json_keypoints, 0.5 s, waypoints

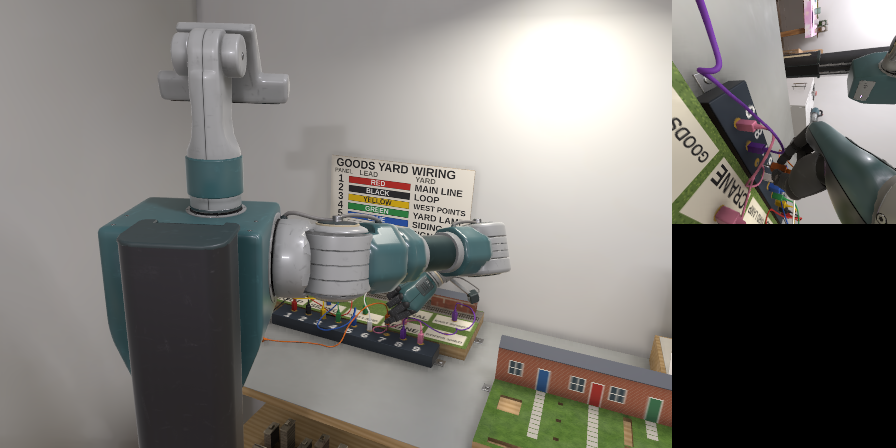R 526 -285 79, 25 66 -71, -93 36 0, 2, tips 17 34 124, 16 55 125, 7 45 63, -10 43 56, -22 42 51. Camera -616 -199 675, 95 4 -30, 5 -100 2
{"arm": {"points": [495.7, -363.7, 164.5, 536.1, -288.6, 79.4, 516.0, -280.8, 79.4], "thumb": [16.9, 33.6, 123.7], "index": [16.2, 55.4, 124.9], "middle": [6.5, 44.9, 62.7], "ring": [-9.7, 43.4, 55.7], "little": [-21.9, 41.9, 50.6]}}

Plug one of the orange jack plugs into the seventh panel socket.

{"arm": {"points": [481.5, -358.9, 159.2, 532.7, -288.7, 75.8, 515.4, -278.7, 75.9], "thumb": [17.3, 45.1, 119.9], "index": [18.2, 44.4, 120.9], "middle": [6.4, 44.9, 62.2], "ring": [-9.8, 43.0, 55.6], "little": [-21.3, 41.2, 51.1]}}
